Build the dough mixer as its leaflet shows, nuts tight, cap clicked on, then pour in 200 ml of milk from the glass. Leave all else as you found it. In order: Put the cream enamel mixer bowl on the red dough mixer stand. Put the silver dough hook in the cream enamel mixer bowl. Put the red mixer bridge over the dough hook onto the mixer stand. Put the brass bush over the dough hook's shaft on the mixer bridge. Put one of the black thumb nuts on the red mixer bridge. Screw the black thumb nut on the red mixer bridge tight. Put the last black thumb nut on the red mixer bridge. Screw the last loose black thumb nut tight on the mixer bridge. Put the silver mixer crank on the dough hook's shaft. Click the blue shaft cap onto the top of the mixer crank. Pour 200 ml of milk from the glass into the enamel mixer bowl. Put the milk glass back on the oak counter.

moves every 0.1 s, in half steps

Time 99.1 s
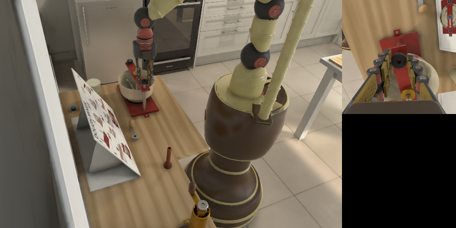C541 R486683514501600500403501477027e572556529

R502508501
R502506501
R502506501
R504508502
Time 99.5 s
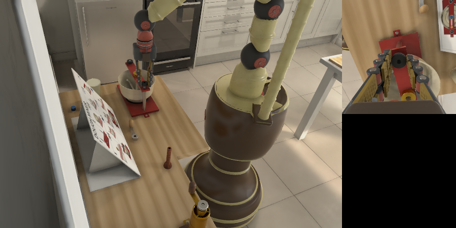C541 R487685514501600500403501477027e571556528

R504508502
R502506501
R502502501
hold
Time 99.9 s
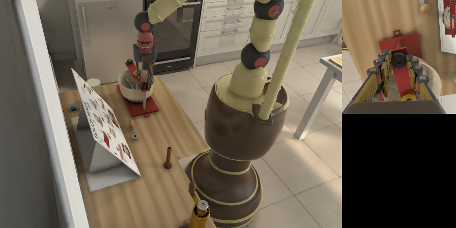C541 R487687514501600500403500477027e570557528

hold
R501502503500546500500
R501502503500590500500
R501502503500612500500
